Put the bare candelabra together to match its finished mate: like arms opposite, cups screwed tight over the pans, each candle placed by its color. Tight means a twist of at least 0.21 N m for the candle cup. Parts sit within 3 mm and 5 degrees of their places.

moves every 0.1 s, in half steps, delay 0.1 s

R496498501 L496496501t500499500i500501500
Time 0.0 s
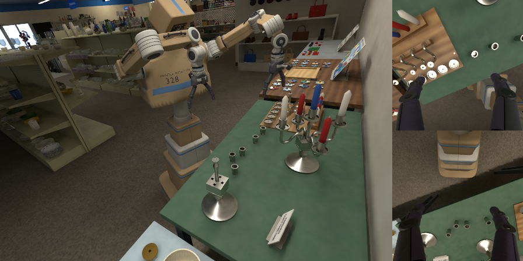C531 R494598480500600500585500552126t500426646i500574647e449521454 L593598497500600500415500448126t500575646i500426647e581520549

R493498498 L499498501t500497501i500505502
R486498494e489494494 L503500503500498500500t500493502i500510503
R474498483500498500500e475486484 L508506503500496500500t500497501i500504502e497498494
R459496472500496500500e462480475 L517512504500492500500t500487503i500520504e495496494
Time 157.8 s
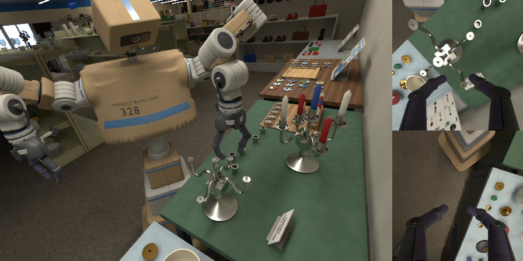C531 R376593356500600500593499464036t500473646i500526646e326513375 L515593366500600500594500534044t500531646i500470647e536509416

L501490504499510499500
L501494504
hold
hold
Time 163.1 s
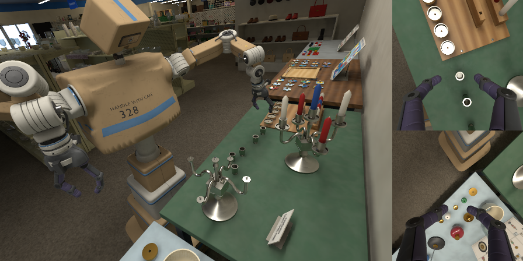C531 R412593339501600500599499513036t500473646i500526646e359513332 L578623488529595514558494419065t500541646i500460647e536536520

L529528547510532491500t500501500e488546540
L528528550512534489500i500499500e483546544
L527528545511532488500e479540543
L523534541508528488500e481536539
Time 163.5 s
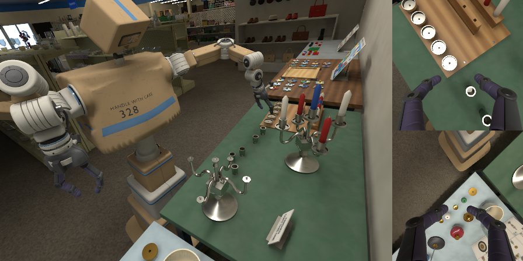C531 R412593339501600500599499513036t500473646i500526646e359513332 L585629498538592513536498407066t500542646i500459647e533546530

Re503504500 L519544534505524490500e481532530
L515552529503520492500
L511554525502516490500
L510548520500514492500
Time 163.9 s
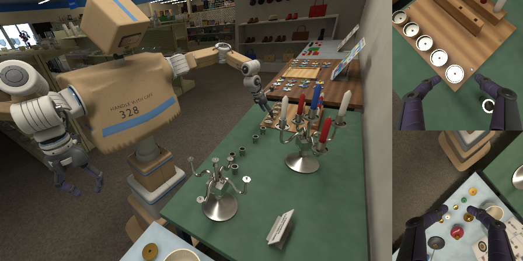C531 R412593340501600500599500513036t500473646i500526646e359514332 L590639505545589510521500402067t500542646i500459647e529552536

L508536515499512493500
L504524510499508496500
L500512506
L499504501499502499500
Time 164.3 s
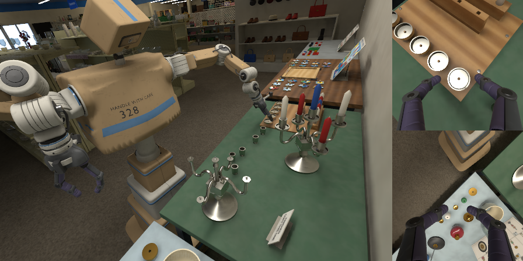C531 R412593340501600500599500513036t500473646i500526646e359514332 L592647508549587507514500401067t500542646i500459647e527554538

L497500500
hold
hold
hold
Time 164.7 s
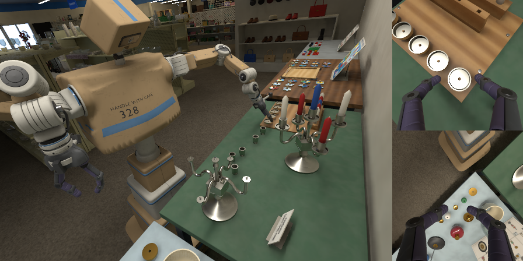C531 R412593339501600500599500513036t500473646i500526646e359514332 L592647508550587507514500401067t500542646i500459647e527555538

hold
hold
L497494497
L496494496
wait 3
L499500501
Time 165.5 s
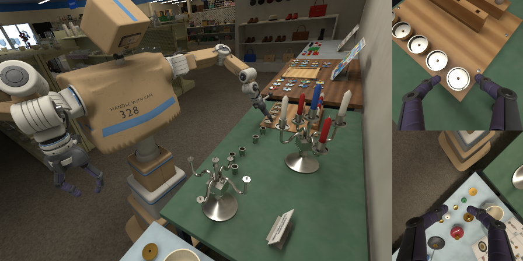C531 R412593339500600500599500513036t500473646i500526646e359514332 L592647507550587507514500401067t500542646i500459647e527555538

L499506501t500499500i500502500
L497514500t500495499i500507499
L497518500t500499500i500501500
L497520500t500494499i500507499
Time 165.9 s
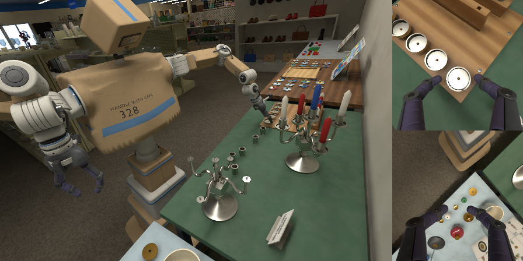C531 R412593339501600500599500513036t500473646i500526646e359514332 L592650507550587507514500401061t500539646i500462646e528555537

L497518500t500501500i500498500
L497512500i500499500e502510493
L497504500
hold
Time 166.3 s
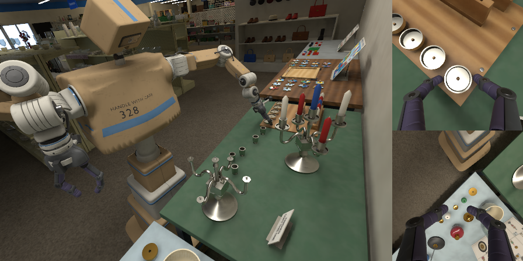C531 R412593339501600500599500513036t500473646i500526646e359514332 L592654507550587507514500401061t500539646i500462646e529556535

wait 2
Lt500495500i500505500
hold
Li500505500
Lt500495500i500505500
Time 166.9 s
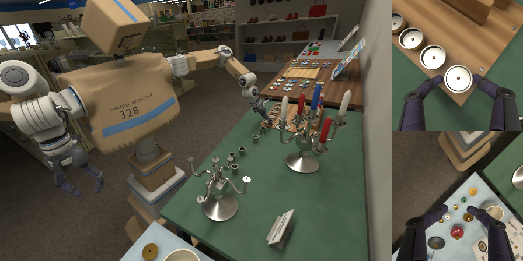C531 R412593339501600500599500513036t500473646i500526646e359514332 L592654507550587507514500401055t500536646i500464647e529556536

Li500505500
Lt500495500i500505500
Lt500498500i500503500
Lt500494499i500510498
Lt500490498i500516496
Lt500489498i500517496
Lt500487497i500517496
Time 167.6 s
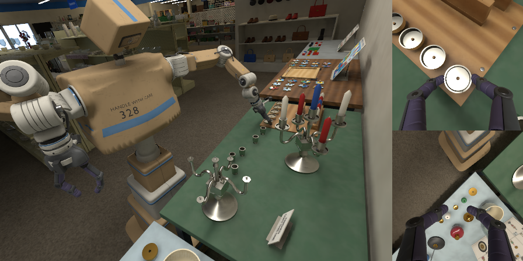C531 R412593339501600500599500513036t500473646i500526646e359514332 L592654507550587507514500401048t500533646i500469647e529556536

hold
hold
L497494500
L497490500
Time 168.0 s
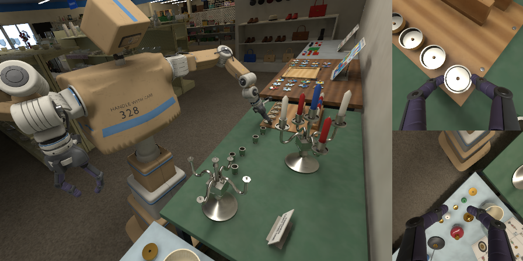C531 R412593339500600500599500513036t500473646i500526646e359514332 L592654507550587507514500401047t500533646i500469646e529556536

L496480498
L496468498
L493450495
L489436488
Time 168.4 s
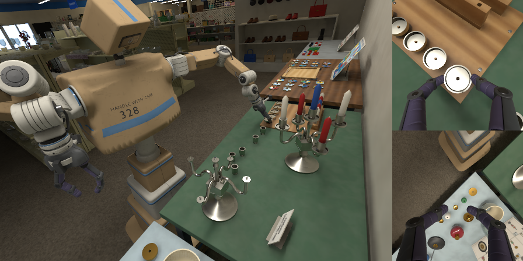C531 R412593340500600500599500513036t500473646i500526646e359514332 L591649507550587507514500401047t500532646i500469646e528556537

L482432473501506499500
L473436457501512499500
L462444440500518500500
L454452431501522501500
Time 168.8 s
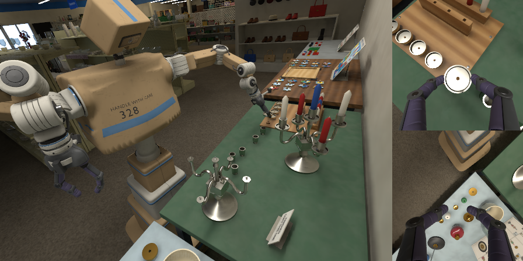C531 R412593340500600500599500513036t500473646i500526646e359514332 L587637500551586504508500400047t500532646i500469646e525554541

L452454428501526501500
L450454426500526500500
L449454425500526500500
L448456423501526501500
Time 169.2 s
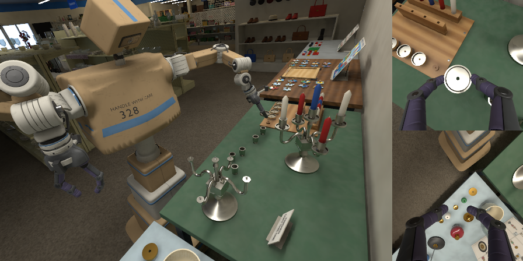C531 R412593339500600500599500513036t500473646i500526646e359514332 L577628485551586495490500401047t500532646i500469646e527553539

L450456424501528501500
L449454422501528501500
L450454424500526500500
L449456425499526501500e524460449
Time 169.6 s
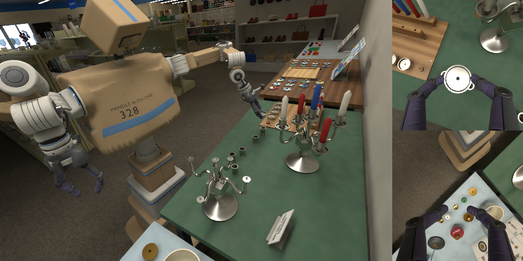C531 R412593339500600500599500513036t500473646i500526646e359514332 L567619469549586486471501404047t500532646i500469646e532549532

L449456425500526503500e522444443
L450454426501526501500e516434440
L452456428500526500500e510436440
L450456426500526500500e505436439
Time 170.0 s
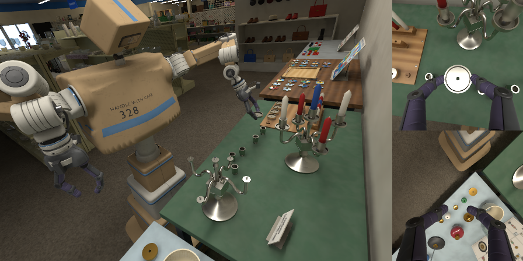C531 R412593339500600500599500513036t500473646i500526646e359514332 L557610454545586477454501411046t500532646i500469646e536539521

L450460424500526500500e501440435
L449468425501524501500e499450433
L446468422500524503500e498458429
L448470423499522501500e495464432
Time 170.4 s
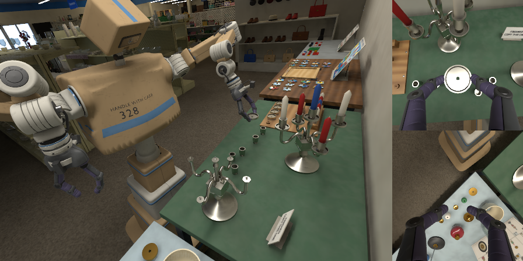C531 R412593339501600500599500513036t500473646i500526646e359514332 L547603438540586470439501421046t500532646i500469646e536526507

L448472423499522501500
L448470423500522500500
L446470422500524500500
L445470423500524500500
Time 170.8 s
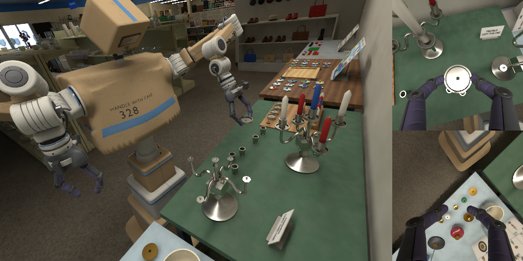C531 R412593339501600500599500513036t500473646i500526646e359514332 L537597421535587464427501431046t500532646i500469646e535519492

L445472423499522501500
L446474422499522501500e477482438
L449474422499522501500e475484439
L449472422497522500500e474486440
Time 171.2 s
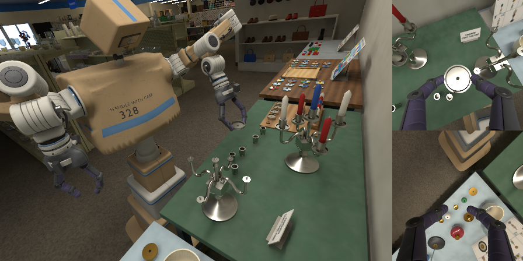C531 R412593339501600500599500513036t500473646i500526646e359514332 L526592404529587459417501444046t500532646i500469646e530515479

L446474422497522500500
L446480422500520500500
L446488422500518500500
L448496423497516500500
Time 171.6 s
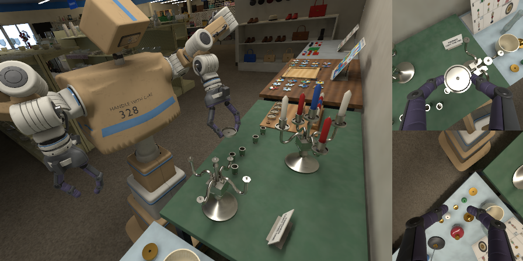C531 R412593339501600500599499513036t500473646i500526646e359513332 L514588387522587456410501457046t500532646i500469646e524512466

L446500422497516500500
L448500421497514500500
L450500424497514500500
L450502424497514500500
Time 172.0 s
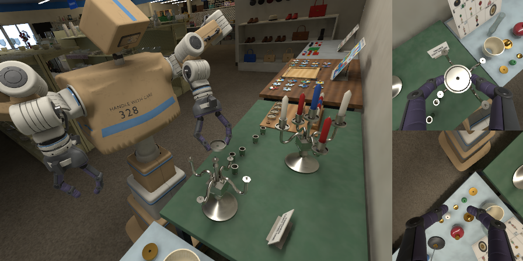C531 R412593339501600500599499513036t500473646i500526646e359513332 L502589368517587453405501468046t500532646i500469646e513515449

L450506426499512499500
L453512432500512500500
L461530444499510501500
L471548459497508500500
